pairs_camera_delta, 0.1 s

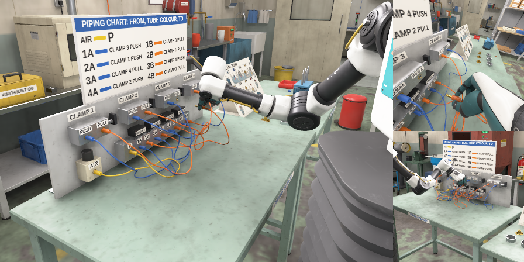R 21 -96 1171, -40 73 55, 51 -33 80, 1, tips 15 36 124, 16 59 125, 6 45 65, -10 42 58, -22 41 52. Base. Camera 528, 1 -92 -38

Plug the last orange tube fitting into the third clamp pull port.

position x=-6 y=-14 z=+14 rotation rx=+0.2 ry=-0.1 rz=+0.0 grip=-1 thumb thumb_x=+1 thumb_y=+6 thumb_z=-1 index index_x=+1 index_y=-6 index_z=-1 middle middle_x=+0 middle_y=+0 middle_z=+0 ring ring_x=+0 ring_y=+0 ring_z=+0 little little_x=+0 little_y=+0 little_z=+0 | base forward=+0 left=+0 turn_left=+0.0
